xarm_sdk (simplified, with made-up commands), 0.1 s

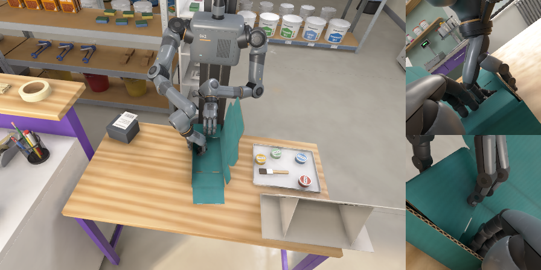R 628 -30 821, 2 -15 -99, -10 98 -15, 26, tips 17 24 123, 25 65 124, 6 68 124, -14 63 121. L 531 14 865, 33 4 -94, -93 -13 -33, 60, tips 17 -8 124, 27 -84 124, 6 -85 124, -16 -80 121. Base. Camera 1391 76 1752, -68 -6 -73, -13 99 3
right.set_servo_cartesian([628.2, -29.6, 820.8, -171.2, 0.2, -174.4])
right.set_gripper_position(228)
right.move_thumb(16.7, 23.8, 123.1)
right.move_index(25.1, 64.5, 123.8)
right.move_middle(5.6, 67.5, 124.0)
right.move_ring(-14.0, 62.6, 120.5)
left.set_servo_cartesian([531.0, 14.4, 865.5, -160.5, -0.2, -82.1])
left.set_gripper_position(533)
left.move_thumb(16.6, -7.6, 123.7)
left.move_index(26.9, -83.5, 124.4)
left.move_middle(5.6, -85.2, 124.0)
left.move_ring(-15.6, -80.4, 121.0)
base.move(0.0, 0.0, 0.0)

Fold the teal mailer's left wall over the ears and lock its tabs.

right.set_servo_cartesian([628.0, -29.9, 817.5, -171.0, 0.1, -174.5])
right.set_gripper_position(239)
right.move_thumb(17.0, 24.8, 123.0)
right.move_index(25.3, 67.8, 124.7)
right.move_middle(5.6, 67.6, 124.0)
right.move_ring(-14.1, 62.5, 120.5)
left.set_servo_cartesian([531.8, 14.7, 859.9, -166.3, -0.2, -82.1])
left.set_gripper_position(373)
left.move_thumb(17.3, -14.1, 123.7)
left.move_index(26.9, -79.5, 124.4)
left.move_middle(5.6, -83.6, 124.1)
left.move_ring(-15.6, -78.4, 121.0)
